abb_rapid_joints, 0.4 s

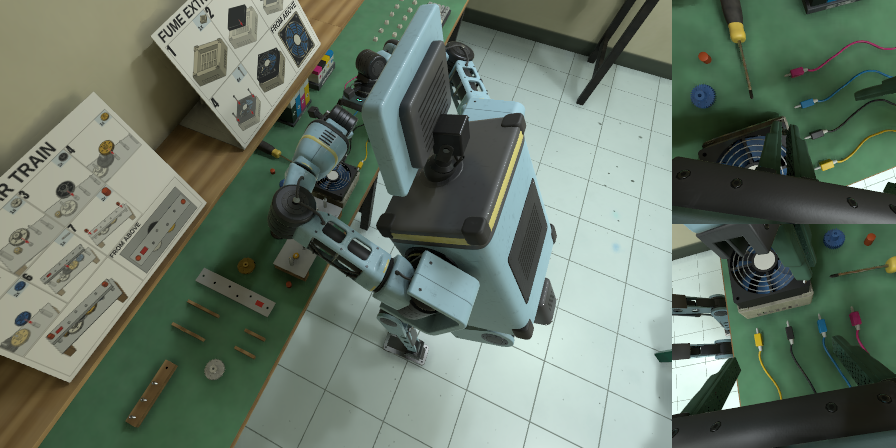R joints 108 65 -62 119 108 -80 -37, 451 -219 904, 1 50 -86, 100 0 1, 110. L joints 139 2 -96 94 85 -73 65, 496 -113 903, 33 -19 -93, -50 -87 0, 8. Torso joints 303. Base. Camera 119 595 1892, 21 -43 -88, -90 -43 0
T_ROB_R: MoveAbsJ [107.7,64.6,-62.0,118.8,108.1,-80.4,-36.6], vmax, fine, tool0;
T_ROB_R: g_MoveTo 110.0;
T_ROB_L: MoveAbsJ [139.4,1.8,-96.2,94.2,85.2,-73.1,64.7], vmax, fine, tool0;
T_ROB_L: g_MoveTo 7.8;
Set_torso [302.5];
Set_base [0.0,0.0,0.0];

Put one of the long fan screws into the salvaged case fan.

T_ROB_L: MoveAbsJ [139.2,1.9,-96.3,94.4,85.0,-73.0,64.8], vmax, fine, tool0;
T_ROB_L: g_MoveTo 0.0;
Set_base [0.0,-0.1,0.0];
